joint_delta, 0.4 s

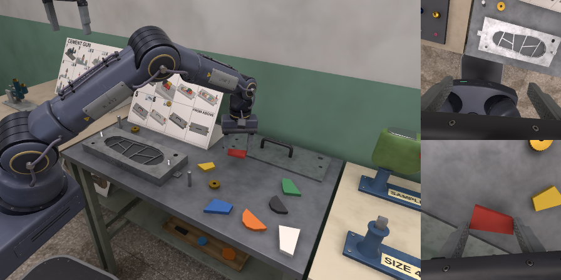R joints 38 45 5 61 -22 63 127, 500 -555 868, 0 -1 -100, -43 90 -1, 65. L joints -52 33 0 57 -13 106 50, 369 -69 1234, 0 0 -100, 0 -100 0, 110. Torso joints 505. Base. Camera -255 -764 1391, 78 32 -53, 39 -92 1

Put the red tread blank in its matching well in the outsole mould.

R486409570706428434302490 L500500500499500501500500
